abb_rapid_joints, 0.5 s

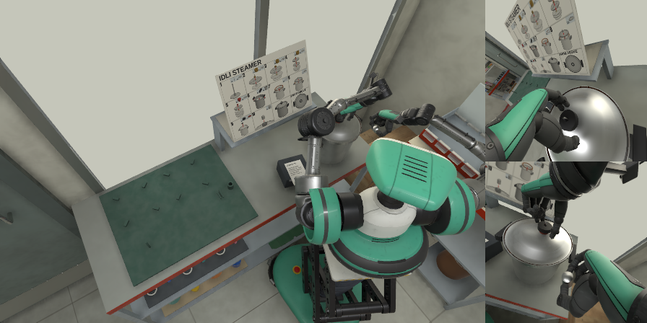R joints 78 69 -56 127 82 -68 42, 452 -147 206, -9 24 -97, 94 34 0, 8, tips 18 30 107, 18 62 108, 6 45 63, -10 43 56, -22 42 51. L joints 126 -2 -109 70 99 -110 138, 518 -6 232, 1 -2 -100, -24 -97 1, 60, tips 15 -9 124, 24 -84 125, 6 -84 126, -10 -40 66, -21 -40 59. Torso joints 231. Base. Camera -326 471 1252, 54 -4 -84, -7 -100 0
T_ROB_R: MoveAbsJ [77.8,69.5,-56.4,126.7,81.5,-67.9,41.5], vmax, fine, tool0;
T_ROB_R: g_MoveTo 8.2;
T_ROB_R: Set_thumb [17.6,30.4,106.6];
T_ROB_R: Set_index [17.8,62.5,107.8];
T_ROB_R: Set_middle [6.3,44.6,63.0];
T_ROB_R: Set_ring [-9.7,43.2,55.8];
T_ROB_R: Set_little [-22.0,41.8,51.1];
T_ROB_L: MoveAbsJ [125.6,-1.8,-109.4,69.5,98.9,-110.1,138.0], vmax, fine, tool0;
T_ROB_L: g_MoveTo 59.9;
T_ROB_L: Set_thumb [15.2,-9.0,124.4];
T_ROB_L: Set_index [24.2,-83.8,125.4];
T_ROB_L: Set_middle [6.4,-83.9,125.6];
T_ROB_L: Set_ring [-10.2,-40.0,65.9];
T_ROB_L: Set_little [-21.2,-39.6,59.1];
Set_torso [230.8];
Set_base [0.0,0.0,0.0];

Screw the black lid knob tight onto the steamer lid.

T_ROB_R: MoveAbsJ [77.7,69.5,-56.4,126.6,81.6,-67.8,41.4], vmax, fine, tool0;
T_ROB_R: g_MoveTo 0.0;
T_ROB_R: Set_thumb [17.6,35.1,103.9];
T_ROB_R: Set_index [18.8,57.1,105.4];
T_ROB_R: Set_middle [6.3,44.3,63.3];
T_ROB_R: Set_ring [-9.8,43.4,55.4];
T_ROB_R: Set_little [-21.6,41.7,51.5];
T_ROB_L: MoveAbsJ [123.0,-5.9,-109.4,60.4,102.2,-115.9,145.5], vmax, fine, tool0;
T_ROB_L: g_MoveTo 59.5;
T_ROB_L: Set_thumb [15.3,-9.1,124.4];
T_ROB_L: Set_index [24.2,-84.0,125.4];
T_ROB_L: Set_middle [6.4,-84.1,125.7];
T_ROB_L: Set_ring [-10.3,-39.9,66.0];
T_ROB_L: Set_little [-20.9,-39.6,59.1];
Set_base [0.0,-0.1,0.0];
